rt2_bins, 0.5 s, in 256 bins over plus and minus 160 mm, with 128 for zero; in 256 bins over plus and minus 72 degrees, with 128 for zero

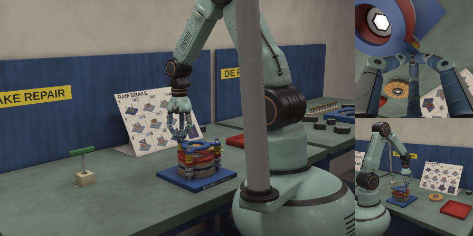R 403 -61 146, 0 0 -100, 100 3 0, 8, tips 0 -14 146, 8 5 146, -11 7 146. Base. Camera -452 896 491, 66 -72 -21, -74 -67 -3

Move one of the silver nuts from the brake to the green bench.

0 125 127 129 128 128 220 255 128 128 128 128 128 128 129 128 128 128 128 128
